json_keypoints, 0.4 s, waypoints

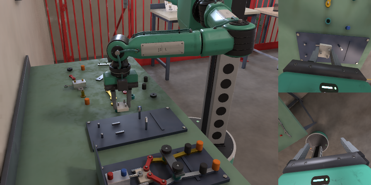R 456 -321 1143, 0 0 -100, -9 -100 0, 110. L 489 633 948, 0 -1 -100, -99 -17 1, 39. Base. Camera 471 1393 1397, -5 -88 -47, -100 6 0
{"right": {"points": [456.3, -321.1, 1263.5, 461.6, -256.2, 1143.6, 449.8, -385.6, 1143.4]}, "left": {"points": [489.7, 634.5, 1068.1, 460.1, 628.1, 948.3, 518.3, 637.9, 947.9]}, "base": [0.0, 0.0, 0.000]}

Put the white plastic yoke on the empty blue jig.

{"right": {"points": [456.4, -321.3, 1263.4, 460.9, -256.3, 1143.5, 450.7, -385.9, 1143.3]}, "left": {"points": [493.6, 670.2, 1022.8, 469.2, 663.3, 902.9, 516.7, 676.2, 902.6]}, "base": [-0.2, 0.9, 0.000]}
